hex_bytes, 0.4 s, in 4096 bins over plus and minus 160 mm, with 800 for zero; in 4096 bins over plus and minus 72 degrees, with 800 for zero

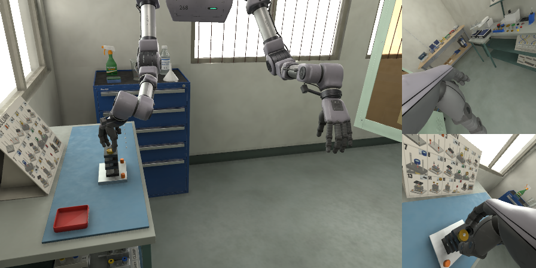R -334 550 1089, 0 100 0, -71 0 71, 43, tips 15 18 124, 23 76 125, 5 76 126, -11 41 65, -27 38 59. L 421 434 937, 0 100 0, 0 0 100, 96, tips 15 12 123, 26 -105 124, 5 -106 125, -16 -106 122, -40 -102 103. Base. Camera 703, 1 41 91, 100 -3 0

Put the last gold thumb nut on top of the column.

618B087848027F882B8DB800800800800800800800800800800800800800800800800800800800800800000800800800800800800800800800800800800800800800800800800
